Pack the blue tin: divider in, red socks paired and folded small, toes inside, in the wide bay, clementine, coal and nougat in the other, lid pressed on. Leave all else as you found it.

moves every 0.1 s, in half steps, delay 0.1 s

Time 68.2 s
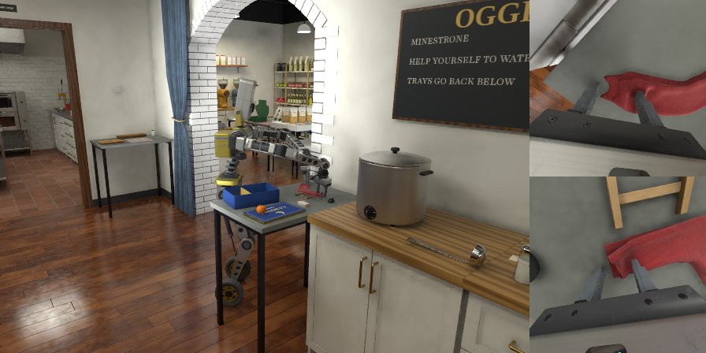C515 R593688824498598518435485575048e526613803 L577688891507599486471488405058e541611959

R492504509501500502480 L497504488500500500484
R491504512 L495502484
R492502509500500500488 L495502484500498500484
R490502510 L494502482
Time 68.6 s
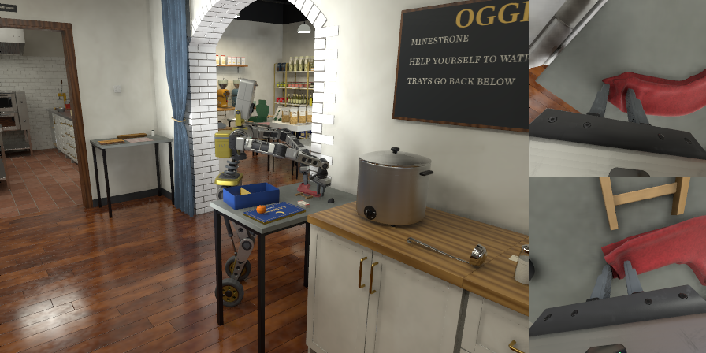C515 R592689826498598519435484575012e526612803 L576689888507599486471488405017e542611957

R493502508500500500494 L495502484500500500493
R495504507 L496504486
R494504506 L497504490
R495504503 L498504492
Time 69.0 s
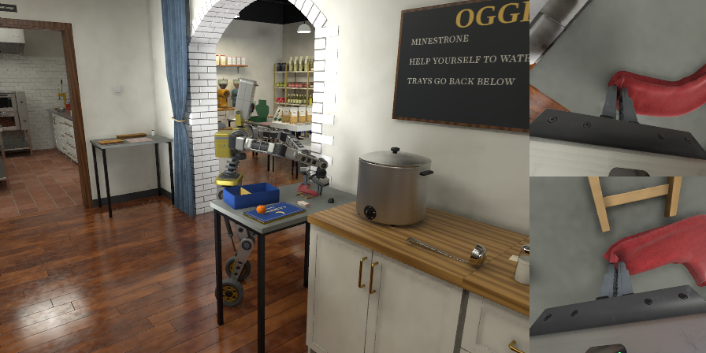C515 R590689828498598519435484575004e526611801 L575689885507599486472488405006e542612955

L499504494
R498504501 L498504497
hold
hold
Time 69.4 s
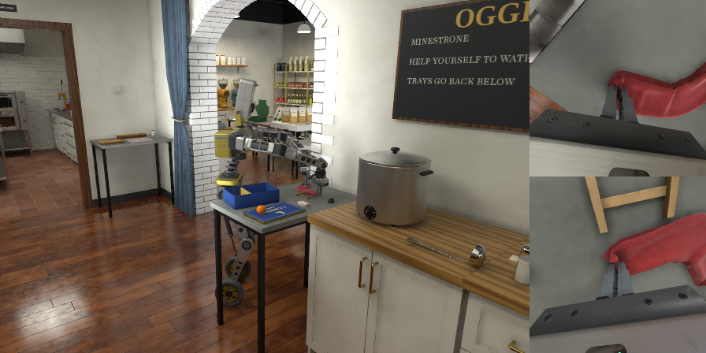C515 R590689828498598519435484575004e525611800 L575689884507599486472488405006e542612954

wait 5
L499484494501498502500
L497466488501494502500e504476491
L497456479501490502500
L496460472504488502500
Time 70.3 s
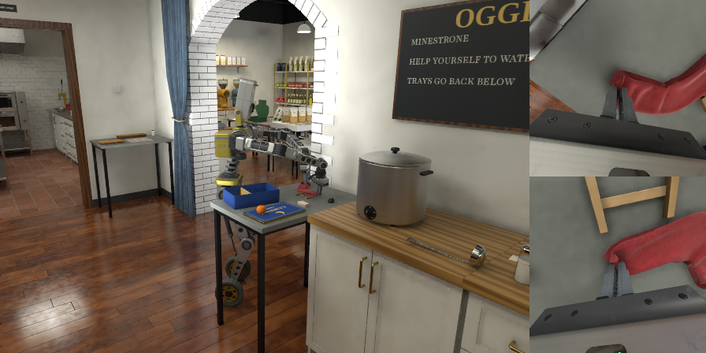C515 R590689828498598519435484575004e525611800 L574684882507599487475489404006e543610953

L495464464505486504500
L496470458505482504500
L494480455505478504500
L494488450506478506500
